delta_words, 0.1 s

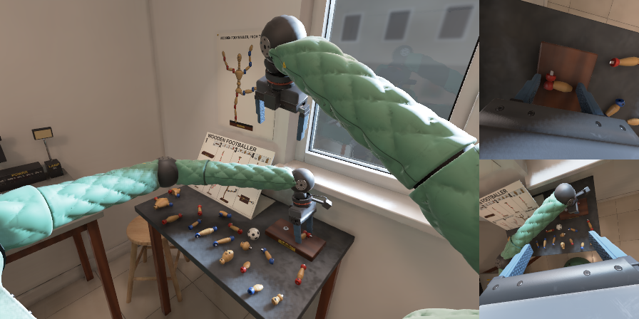R 107 160 597, 11 92 38, 75 17 -64, 110. L 249 590 695, 14 98 -15, -70 -1 -72, 69. Camera 630, 1 39 92, 100 -2 0

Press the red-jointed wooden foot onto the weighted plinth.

R right 0 L left 1 up 1 tipaway 0
